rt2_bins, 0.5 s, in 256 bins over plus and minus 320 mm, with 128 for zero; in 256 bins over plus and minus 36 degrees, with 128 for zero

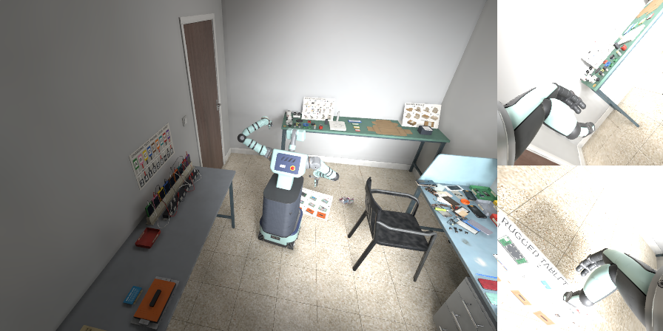R 513 -261 357, -36 -5 -93, 93 -9 -35, 43, tips 13 12 104, 18 68 105, 4 68 105. L 466 305 1033, 35 -1 -94, -94 0 -35, 28, tips 13 -19 104, 18 -60 105, 4 -60 105. Base. Camera -1863 -379 2147, 77 31 -55, 37 -93 -1

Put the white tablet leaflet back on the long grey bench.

0 130 127 94 128 128 128 113 128 128 128 128 128 128 128 128 128 128 128 128 128 128 128 165 128 128 128 128 128 128 128 128 128 128 128 128
